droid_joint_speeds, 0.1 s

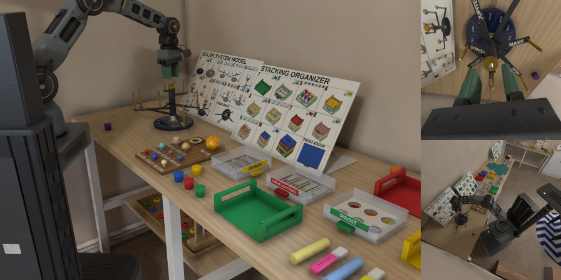R joints 42 35 79 0 66 75, 452 -360 974, 0 0 -100, -89 46 0, 36. Torso joints 469. Base. Camera -1049 -607 1285, 93 6 -37, 5 -100 -2

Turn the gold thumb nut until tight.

[0.00, -0.01, 0.02, 0.00, -0.02, -2.00, 0.61, 0.000, 0.000, 0.000, 0.00]
